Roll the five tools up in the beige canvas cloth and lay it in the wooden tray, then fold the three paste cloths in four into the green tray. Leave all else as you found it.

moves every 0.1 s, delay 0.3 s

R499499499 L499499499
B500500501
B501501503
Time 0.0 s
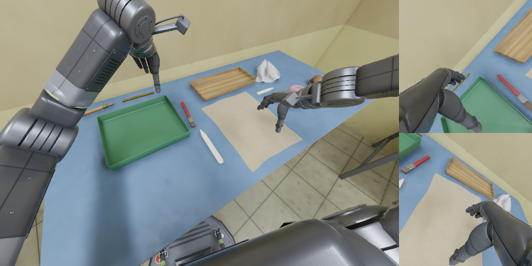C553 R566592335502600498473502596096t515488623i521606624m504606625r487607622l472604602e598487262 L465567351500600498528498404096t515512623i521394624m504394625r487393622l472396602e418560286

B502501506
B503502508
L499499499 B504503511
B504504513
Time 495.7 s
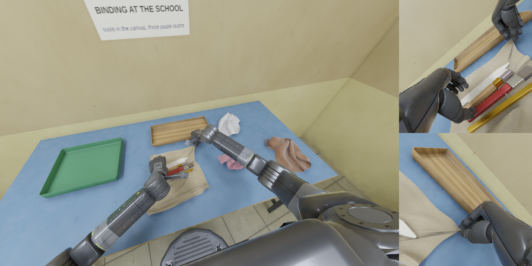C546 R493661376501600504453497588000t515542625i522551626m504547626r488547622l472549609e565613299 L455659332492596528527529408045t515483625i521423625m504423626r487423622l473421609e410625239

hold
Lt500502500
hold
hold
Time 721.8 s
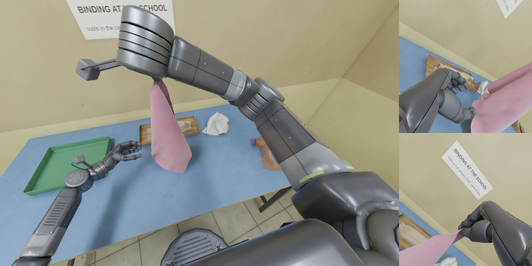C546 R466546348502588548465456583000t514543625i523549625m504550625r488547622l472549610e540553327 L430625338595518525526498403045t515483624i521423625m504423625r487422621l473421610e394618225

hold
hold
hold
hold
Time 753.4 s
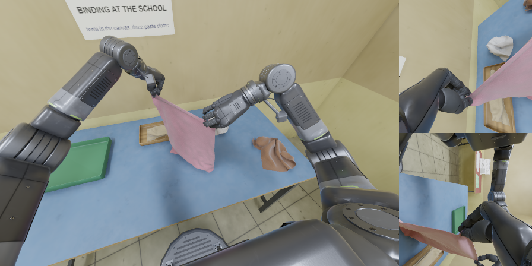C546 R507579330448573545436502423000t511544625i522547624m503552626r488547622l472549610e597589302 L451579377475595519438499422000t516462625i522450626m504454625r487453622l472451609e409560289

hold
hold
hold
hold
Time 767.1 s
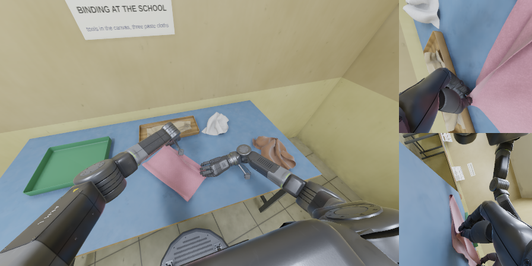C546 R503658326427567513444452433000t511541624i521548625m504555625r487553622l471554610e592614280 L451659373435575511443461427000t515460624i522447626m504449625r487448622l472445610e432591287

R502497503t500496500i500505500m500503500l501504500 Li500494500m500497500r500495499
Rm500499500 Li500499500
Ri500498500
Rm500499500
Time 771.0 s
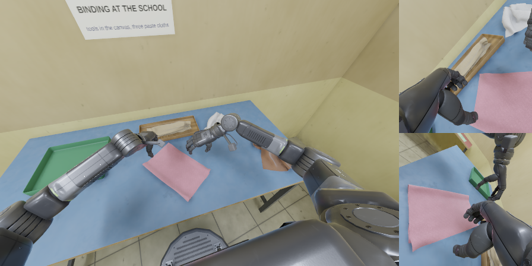C546 R496637346487598512402489482065t515506625i521586625m504587625r488588621l473588610e590597302 L443634345500600507503507400065t515493625i521413626m504413625r487413621l472411609e390597260

R484511506492516498500 L510516480500482494500
R482515505493516500500 L515520482500481496500
R480518503493517501500 L519523482500480497500e522522497
R480518503494517501500 L519523482500480498500
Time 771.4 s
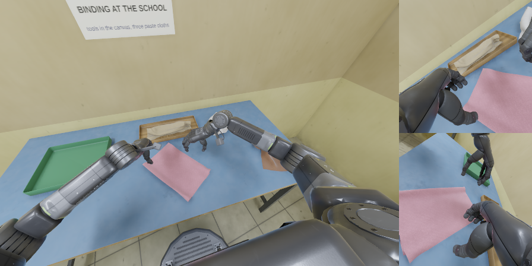C546 R491640350496600500400496502065t515506625i521586625m504587625r488588621l473588610e583597307 L442636337511599510527507404065t515493625i521413626m504413625r487413621l472411609e388602252

R480517502494517501500 L518523481500480498500
R480517502494517501500 L517523481500480498500
R481516501495515502500 L517521483500483498500
R484513501496513501500 L515517486500486498500
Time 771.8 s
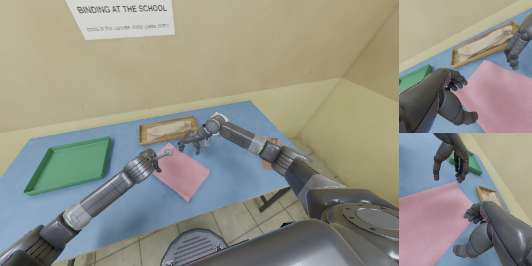C546 R482648352494599491404496528065t515506625i521586625m504587625r488588621l473588610e575603306 L450647329513598514555505416065t515493625i521413626m504413625r487413621l472411609e399613249

R489510500497510501500 L511512491499489499500
R491505500498507501500 L507508493499492499500
L503504496
hold
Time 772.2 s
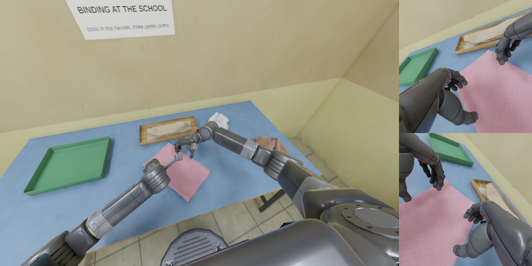C546 R476653353490598486410497544065t515506625i521586625m504587625r488588621l473588610e570606306 L456654325512598516570503428065t515493625i521413626m504413625r487413621l472411609e406619247

R500499499500500500500
hold
hold
R500503499 L501502499
R499507499 L501506499
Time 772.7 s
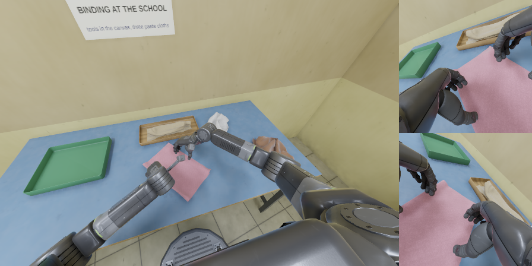C546 R475655353489598485412497548065t515506625i521586625m504587625r488588621l473588610e568607305 L457655324512598516573502432065t515493625i521413626m504413625r487413621l472411609e410621247

R500512499 L501511499
R500513500 L500513499e500501498
R501514499 L500513499e499501498
R500512499 L500511499e500501498
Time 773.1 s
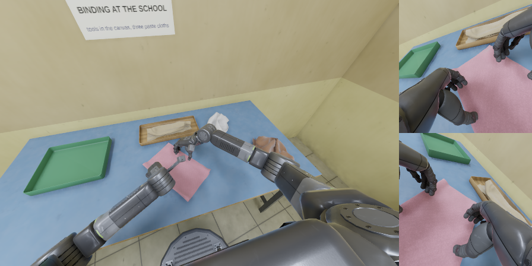C546 R474657353489598485412497548065t515506625i521586625m504587625r488588621l473588610e567608304 L457658324512598516573502432065t515493625i521413626m504413625r487413621l472411609e410622246

R500508499 L500508500e501501498
R500504499 L500505499e501501499
R500502498 Le501500500
hold
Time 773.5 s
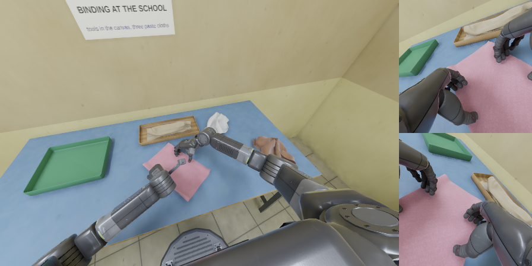C546 R475662353489598484412497548065t515506625i521586625m504587625r488588621l473588610e566609303 L457663324512598516573502432065t515493625i521413626m504413625r487413621l472411609e410622246

Rt500501500
hold
hold
Rt500505500i500494500m500495500r500495500l500498500 Lt500495500i500504500m500505500r500505500l500503500
Rl500498500
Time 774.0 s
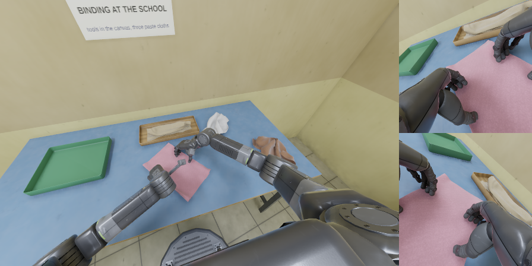C546 R475663353489598485412497548065t515506625i521586625m504587625r488588621l473588610e566609304 L457663324512598516573502432065t515493625i521413626m504413625r487413621l472411609e410622246

Ri500494500r500495500l499499499 Li500504500m500505500r500505500l500503500
Rt500505500i500495500m500495500r500495500l499502499 Lt499495500i500504500m500505500r500505500l500504500
Ri500495500m500495500r500495500l499503498 Li500505500m500505500r500505500l500504500
Rt500505500i500495500m500495500r500495500l499505498 Lt499496500m500505500r500505500l500504500
Rt500505500i500496500m500495500r500495500l499508498 Lt500496500i500505500m500505500r500505500l500504500
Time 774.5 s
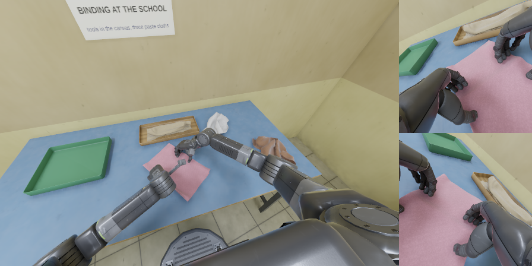C546 R474663353489598485412497548057t515509624i521580625m504582625r488582622l473582611e566609304 L457663324512598516573502432057t516490624i521418626m504418626r487418621l472415609e410622246

Ri500496500m500495500r500495500 Lt500496500i500505500m500506500r500505500l500504500
Rt499505500i500496500m500495500r500495500 Lt500495500i500506500m500505500r500505500l500504500
Rt499505500i500496500m500495500r500495500 L500501500t500495500i500506500m500506500r500505500l500504500
Rt499505500i500496500m500495500r500495500 Lt499495500i500506500m500506500r500505500l500504500
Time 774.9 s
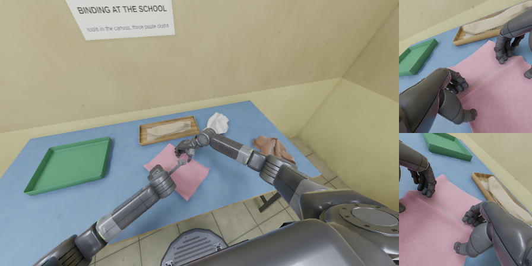C546 R474663353488598485412497548047t516513625i521574625m504577625r488576622l473588610e566609304 L457663324512598516573502432048t515487625i521424626m504425626r487425622l472421609e410622246

Rt500505500i500496500m500495500r500495500 Lt499495500i500506500m500506500r500505500l500504500
Rt500505500i500496500m500496500r500495500 Lt500495500i500506500m500506500r500505500l500504500
Rt500505500i500496500m500496500r500495500 Lt500494500i500506500m500506500r500505500l500505500
Rt500505499i500496500m500496500r500495500 Lt500494500i500506500m500506500r500505500l500505500
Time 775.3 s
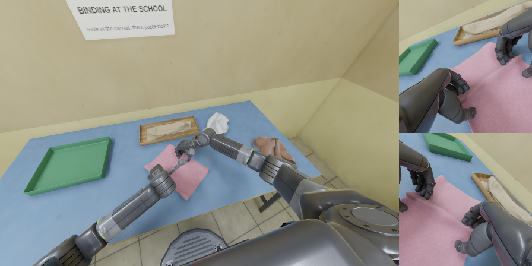C546 R474663353488598485412497548039t515516625i521569625m504571625r488570622l472590609e566609304 L457663324512598516573502432037t515483625i521431626m504431626r487431621l472426609e410622246

Rt499505499i500496500m500496500r500495500 Lt500494500i500506500m500506500r500505500l500505500
Rt499505500i500496500m500496500r500495500 Lt500494500i500506500m500506500r500505500l500505500
Ri500496500m500496500r500495500 Lt499493500i500507500m500506500r500505500l500506500
Rt500504500i500495500m500496500r500495500 Lt499493499i500507499m500506499r500505500l500506500
